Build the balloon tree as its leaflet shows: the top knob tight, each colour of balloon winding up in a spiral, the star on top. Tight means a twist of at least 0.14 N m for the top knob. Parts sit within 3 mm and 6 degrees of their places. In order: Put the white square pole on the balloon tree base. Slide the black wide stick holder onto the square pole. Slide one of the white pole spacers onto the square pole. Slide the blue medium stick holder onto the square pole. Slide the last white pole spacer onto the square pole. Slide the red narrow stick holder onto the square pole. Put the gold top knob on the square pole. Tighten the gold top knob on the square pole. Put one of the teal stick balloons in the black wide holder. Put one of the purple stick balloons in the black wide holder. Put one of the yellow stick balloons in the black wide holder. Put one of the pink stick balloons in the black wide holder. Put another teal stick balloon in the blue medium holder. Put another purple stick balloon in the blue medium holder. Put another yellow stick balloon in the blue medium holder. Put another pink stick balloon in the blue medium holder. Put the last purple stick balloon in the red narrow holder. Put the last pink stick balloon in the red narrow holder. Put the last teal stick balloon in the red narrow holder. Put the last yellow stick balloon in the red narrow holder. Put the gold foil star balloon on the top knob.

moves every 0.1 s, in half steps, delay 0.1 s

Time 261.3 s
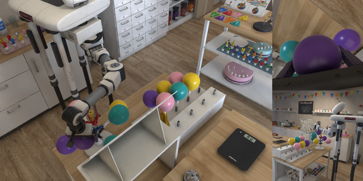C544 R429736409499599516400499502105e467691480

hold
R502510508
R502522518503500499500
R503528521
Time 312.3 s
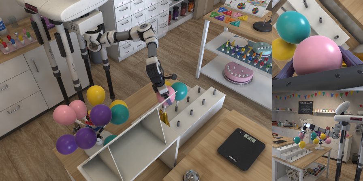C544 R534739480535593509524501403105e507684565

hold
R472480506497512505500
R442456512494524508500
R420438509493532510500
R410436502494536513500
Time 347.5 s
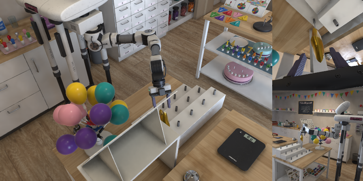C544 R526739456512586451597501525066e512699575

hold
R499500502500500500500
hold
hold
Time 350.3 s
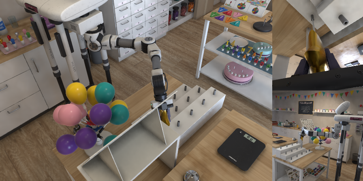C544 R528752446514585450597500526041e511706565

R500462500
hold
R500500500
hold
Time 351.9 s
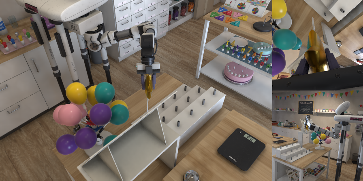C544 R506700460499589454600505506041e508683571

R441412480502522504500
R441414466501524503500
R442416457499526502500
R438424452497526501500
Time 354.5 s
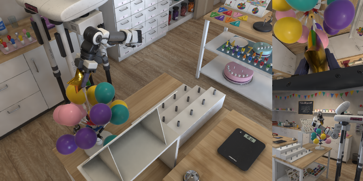C544 R428679448463587466566499424041e490673535

hold
hold
R498508499
R497516501
R497520501
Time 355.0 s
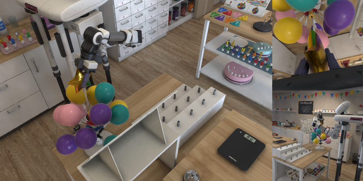C544 R428680448463587466566499424041e490673535

R500518500
R500520500
R500522500e508520498
R501528498
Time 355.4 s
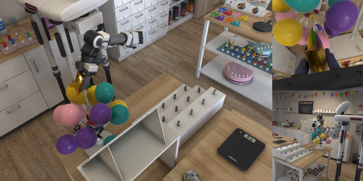C544 R428684448463587466566499424041e491675536

R501528498
R501530498
R503528499
R503520499
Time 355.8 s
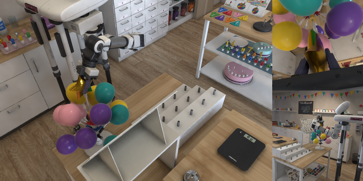C544 R428690448463587467566499424041e493679536

hold
hold
hold
R501504498500502500525
hold
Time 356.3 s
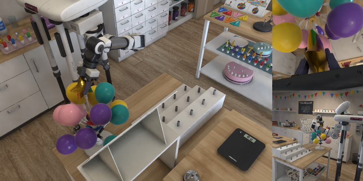C544 R428691448462586466566499424041e494681536

hold
hold
hold
hold
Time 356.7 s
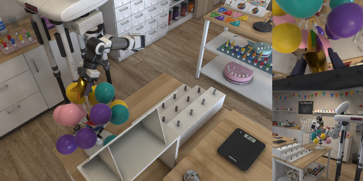C544 R428692448462586467565499424063e494681536

R504486505
R516464513
R524444521
R528436526
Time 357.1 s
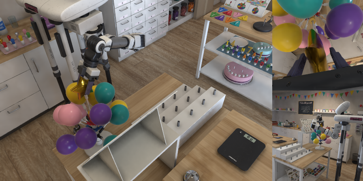C544 R430689449462586467565499424066e494680537

R529434524
R531432525
R532428528
R531426530
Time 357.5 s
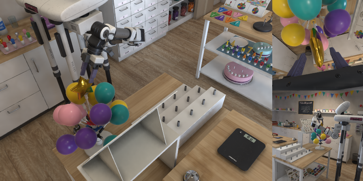C544 R436675455462586466565499424066e493674541

R525442524
R512472511
R503494502
hold
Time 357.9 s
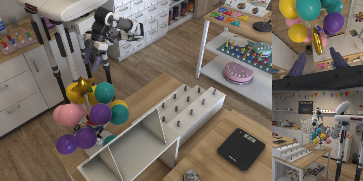C544 R441663459462586466565499424066e492668544

hold
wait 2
R498502499
hold
hold
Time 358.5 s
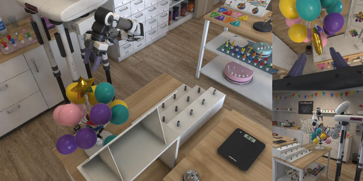C544 R441663459462586467565499424066e492668544

hold
hold
hold
hold
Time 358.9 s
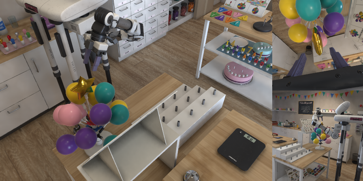C544 R441663459462586467565499424066e492668544

hold
hold
hold
hold
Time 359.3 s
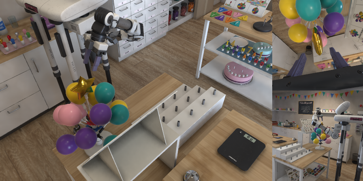C544 R441663459462586467565499424066e492668544

done
